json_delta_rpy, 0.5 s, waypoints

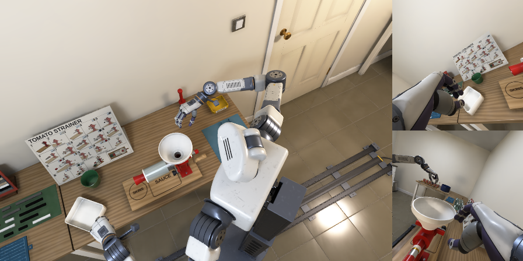R 460 -188 1123, 1 56 -83, 51 71 49, 47, tips 14 15 125, 24 78 125, 7 78 125, -10 41 66, -22 39 60. L 479 399 1122, 37 -8 -93, -91 19 -38, 8, tips 15 -35 125, 24 -58 125, 7 -58 125, -10 -40 66, -22 -39 60. Base. Camera -38 341 2270, 32 -40 -86, -85 -53 -7

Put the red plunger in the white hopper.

{"right": {"position": {"x": 98.5, "y": -78.3, "z": -30.3}, "rotation": {"roll": -14.8, "pitch": 13.1, "yaw": -26.9}, "grip": 0.50, "thumb": {"thumb_x": 0.2, "thumb_y": -0.5, "thumb_z": -0.7}, "index": {"index_x": -0.6, "index_y": 0.0, "index_z": 0.0}, "middle": {"middle_x": -0.2, "middle_y": 0.5, "middle_z": -0.3}, "little": {"little_x": 0.2, "little_y": 0.0, "little_z": 0.1}}, "left": {"position": {"x": 0.8, "y": 0.1, "z": -0.4}, "grip": 0.09, "thumb": {"thumb_x": 0.0, "thumb_y": 0.2, "thumb_z": 0.0}, "index": {"index_x": -0.1, "index_y": -0.3, "index_z": 0.2}, "middle": {"middle_x": -0.2, "middle_y": -0.6, "middle_z": 0.6}, "ring": {"ring_x": -0.3, "ring_y": -0.1, "ring_z": 0.4}, "little": {"little_x": 0.3, "little_y": -0.5, "little_z": -0.2}}, "base": {"forward": 0.1, "left": 0.2, "turn_left": 0.0}}
